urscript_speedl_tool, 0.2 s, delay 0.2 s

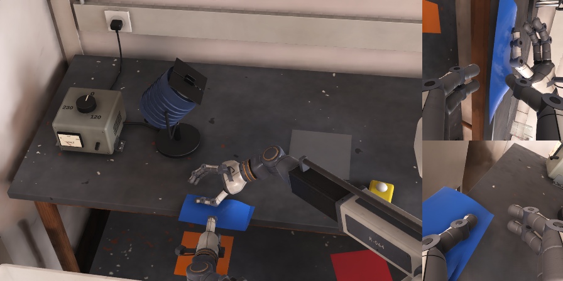R -120 1430 1162, -90 44 -2, -19 -34 92, 40, tips 0 -29 145, 12 28 146, -12 28 146. L -75 1442 1033, 10 44 89, 6 -90 43, 34, tips 0 26 146, 12 -25 147, -12 -25 147. Camera 1453, -4 73 69, 100 6 0

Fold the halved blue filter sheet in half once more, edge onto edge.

speedl(in_tool([0.000, 0.000, 0.000, 0.00, 0.00, 0.00]), a=5) # right
rq_move(169) # right
set_thumb([0.000, 0.000, 0.000]) # right
set_index([0.000, 0.000, 0.000]) # right
set_middle([0.000, 0.000, 0.000]) # right
speedl(in_tool([0.045, 0.000, 0.019, -0.07, -0.33, 0.39]), a=5) # left
rq_move(205) # left
set_thumb([0.000, -0.015, 0.000]) # left
set_index([0.000, 0.017, 0.000]) # left
set_middle([0.000, 0.017, 0.000]) # left
